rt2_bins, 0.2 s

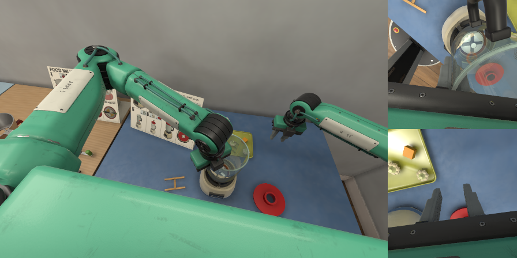R 563 -290 981, 0 0 -100, -4 -100 0, 36. L 328 -1 1076, 3 -4 -100, 62 -78 5, 4. Base. Head 12 54. Camera 128 12 1568, 57 12 -82, 20 -98 0

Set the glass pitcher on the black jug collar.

0 128 128 128 128 128 128 171 132 130 128 127 128 109 255 128 128 128 128 128
